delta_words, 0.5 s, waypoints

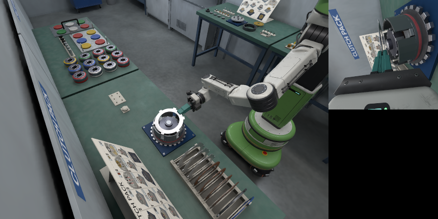R 94 729 618, -80 22 -55, 18 98 12, 2. Base. Camera 1721, 1 75 66, 100 -1 0

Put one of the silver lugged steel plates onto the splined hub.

R down 18 tipaway 0 close 2 B500500500
